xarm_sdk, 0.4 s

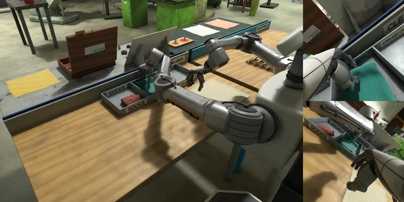R 522 -74 122, 2 0 -100, 100 -1 2, 50, tips 13 18 134, 25 84 135, 7 84 135, -11 84 132. L 864 -7 47, -3 1 -100, -100 2 3, 23, tips 15 -30 134, 26 -70 136, 6 -70 136, -12 -73 133. Base. Camera -108 777 755, 62 -53 -58, -65 -76 -1
right.set_servo_cartesian([522.3, -74.1, 121.8, 178.8, 0.0, 89.7])
right.set_gripper_position(408)
right.move_thumb(13.2, 17.8, 134.0)
right.move_index(25.1, 83.8, 135.2)
right.move_middle(6.7, 83.7, 135.1)
right.move_ring(-11.4, 84.4, 131.7)
left.set_servo_cartesian([863.5, -7.5, 46.9, 178.3, 0.3, -91.0])
left.set_gripper_position(190)
left.move_thumb(15.3, -30.3, 133.7)
left.move_index(26.2, -69.6, 135.7)
left.move_middle(6.4, -69.7, 135.6)
left.move_ring(-11.6, -73.4, 133.2)
base.move(0.0, 0.0, 0.0)

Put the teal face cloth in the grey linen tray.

right.set_servo_cartesian([522.4, -73.7, 121.7, 178.8, 0.0, 89.7])
right.set_gripper_position(407)
right.move_thumb(12.9, 18.0, 134.0)
right.move_index(25.0, 84.2, 134.9)
right.move_middle(6.9, 84.0, 135.5)
left.set_servo_cartesian([869.3, -7.1, 47.5, 178.8, 0.4, -91.0])
left.set_gripper_position(310)
left.move_thumb(14.5, -24.6, 133.9)
left.move_index(24.6, -76.4, 135.0)
left.move_middle(6.3, -80.8, 134.4)
left.move_ring(-11.6, -77.4, 131.2)
base.move(0.0, -0.2, 0.0)
